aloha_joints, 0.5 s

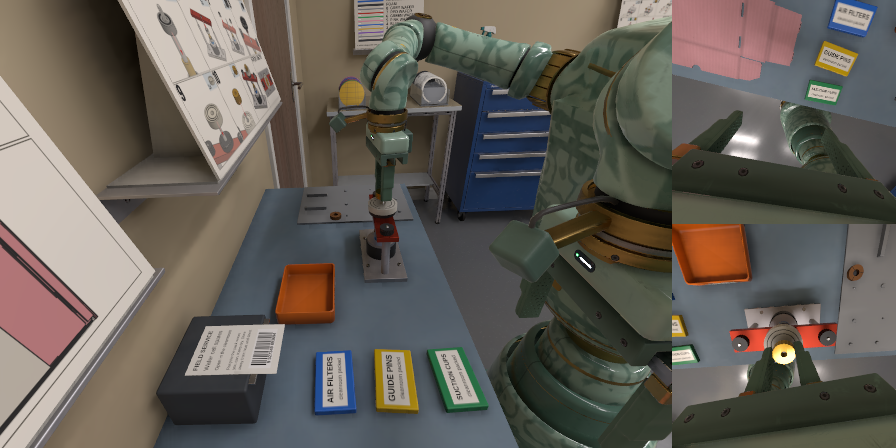R joints 119 34 -104 112 -106 98 -143, 446 -126 157, 1 0 -100, 15 -99 1, 28. L joints 101 69 -73 136 -122 128 -156, 346 272 188, 0 0 -100, 0 -100 0, 110. Torso joints 280. Base. Camera 531 438 434, 2 -85 -53, -100 1 -4
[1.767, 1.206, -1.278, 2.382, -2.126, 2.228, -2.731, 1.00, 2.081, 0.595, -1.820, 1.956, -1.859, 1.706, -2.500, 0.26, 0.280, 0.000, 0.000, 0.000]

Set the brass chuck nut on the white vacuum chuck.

[1.767, 1.206, -1.278, 2.382, -2.126, 2.228, -2.731, 1.00, 2.063, 0.594, -1.825, 1.960, -1.871, 1.688, -2.486, 0.17, 0.280, 0.000, 0.000, 0.000]
